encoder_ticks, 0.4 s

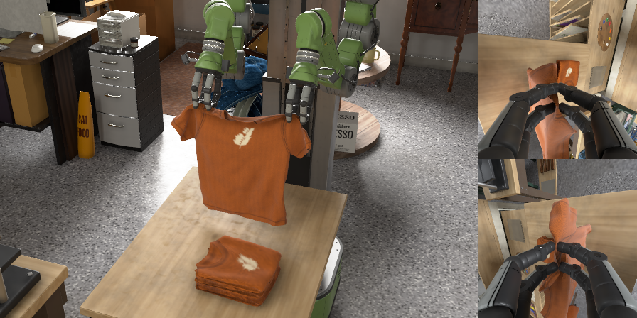R joints -12 -17 51 109 112 150 -54, 498 -139 350, 50 0 -87, -87 0 -50, 0, tips 19 -10 144, 18 5 142, -18 8 143, -18 -6 143. L joints -14 -15 50 110 108 153 -55, 496 127 353, 50 0 -87, 87 0 50, 0, tips 18 5 144, 18 -3 142, -18 -7 144, -18 8 144. Torso joints 822. Base. Camera 1833 428 1024, -82 -28 -50, -33 94 1
1916,1857,2630,3289,3325,3752,1432,0,19,-10,144,18,5,142,-18,8,143,-18,-6,143,1886,1874,2616,3297,3279,3784,1424,0,18,5,144,18,-3,142,-18,-7,144,-18,8,144,822,0,0,2048

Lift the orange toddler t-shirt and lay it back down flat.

1915,1857,2629,3290,3326,3751,1433,0,19,11,132,18,-21,126,-18,-20,126,-18,23,125,1886,1874,2615,3298,3280,3784,1424,0,18,-2,139,18,7,136,-18,6,135,-18,-6,135,822,-92,0,2048
